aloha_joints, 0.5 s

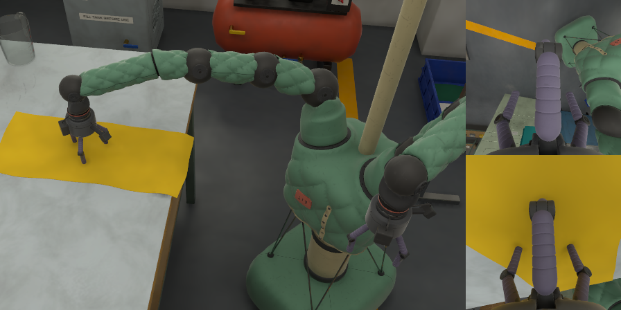R joints 28 58 2 33 -18 78 16, 637 -548 821, -1 0 -100, -66 -75 1, 100. L joints 3 -7 1 113 -21 73 4, 369 302 1046, 0 0 -100, 0 -100 0, 102. Torso joints 95. Camera 1048 569 2027, -46 -50 -73, -77 64 4
[0.047, -0.124, 0.020, 1.975, -0.365, 1.271, 0.065, 1.00, 0.488, 1.009, 0.038, 0.570, -0.321, 1.370, 0.278, 0.98, 0.095]

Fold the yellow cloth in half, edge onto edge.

[0.047, -0.126, 0.020, 1.977, -0.365, 1.271, 0.065, 1.00, 0.443, 0.763, 0.148, 0.804, -0.383, 1.260, 0.241, 0.95, 0.095]
